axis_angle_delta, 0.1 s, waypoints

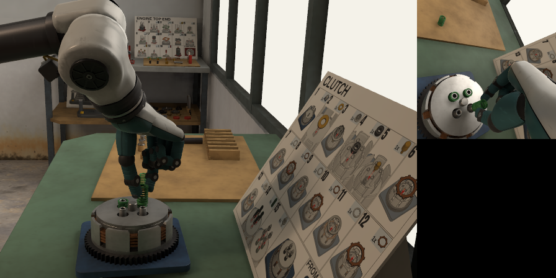R 474 -618 911, 0 -1 -100, 88 48 0, 4, tips 15 32 124, 16 58 126, 6 44 68, -10 41 60, -21 40 55. Base. Camera 248 -1247 1175, 44 85 -28, 89 -45 4

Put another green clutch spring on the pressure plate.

position: 0.1 0.0 -0.3; rotation: 0.28 -0.96 0.02 0.9; gripper: 0.0; thumb: 0.0 0.8 -0.2; index: 0.1 -0.8 -0.2; middle: 0.0 0.0 -0.2; ring: 0.0 0.1 -0.2; little: 0.0 0.0 0.0
base: -0.1 0.0 -0.1
